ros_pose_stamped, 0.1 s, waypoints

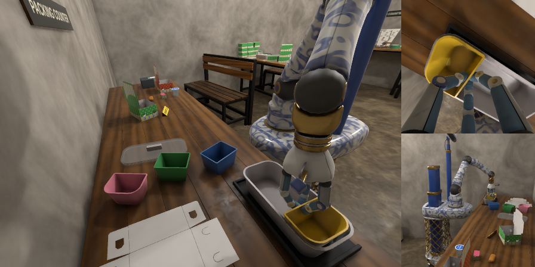R 374 370 71, 2 14 -99, 0 -99 -14, 0, tips 0 -9 147, 6 5 146, -5 4 146. Base. Camera 663 534 422, -31 -81 -50, -92 39 -6
pose: {position: {x: 0.3742, y: 0.3699, z: 0.0708}, orientation: {x: -0.998, y: 0.000, z: -0.011, w: 0.069}}
gripper: {position: 0.0000}
thumb: {thumb_x: 0.0000, thumb_y: -0.0087, thumb_z: 0.1466}
index: {index_x: 0.0062, index_y: 0.0046, index_z: 0.1456}
middle: {middle_x: -0.0054, middle_y: 0.0043, middle_z: 0.1462}
base: {forward: 0.0000, left: 0.0000, turn_left: 0.000}

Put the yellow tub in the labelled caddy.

pose: {position: {x: 0.3745, y: 0.3699, z: 0.0666}, orientation: {x: -0.997, y: 0.001, z: -0.012, w: 0.070}}
thumb: {thumb_x: 0.0000, thumb_y: 0.0031, thumb_z: 0.1403}
index: {index_x: -0.0053, index_y: -0.0025, index_z: 0.1385}
middle: {middle_x: 0.0061, middle_y: -0.0041, middle_z: 0.1383}
base: {forward: 0.0001, left: 0.0000, turn_left: -0.001}
